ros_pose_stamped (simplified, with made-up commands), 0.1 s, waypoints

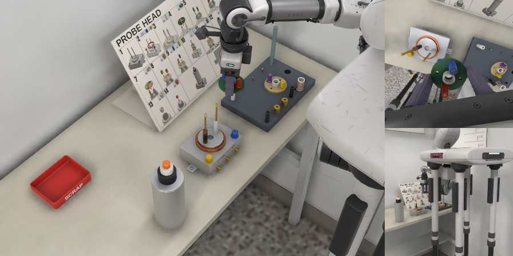R 608 -39 212, 0 1 -100, 59 -81 -1, 66. Base. Camera -97 766 1258, 48 -45 -76, -70 -72 -1
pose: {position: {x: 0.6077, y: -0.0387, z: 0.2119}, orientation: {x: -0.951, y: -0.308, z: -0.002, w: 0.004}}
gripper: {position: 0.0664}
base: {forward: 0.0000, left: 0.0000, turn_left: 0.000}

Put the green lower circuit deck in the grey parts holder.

pose: {position: {x: 0.6108, y: -0.0983, z: 0.1762}, orientation: {x: -0.951, y: -0.308, z: -0.001, w: 0.001}}
gripper: {position: 0.0603}
base: {forward: 0.0005, left: 0.0005, turn_left: 0.000}
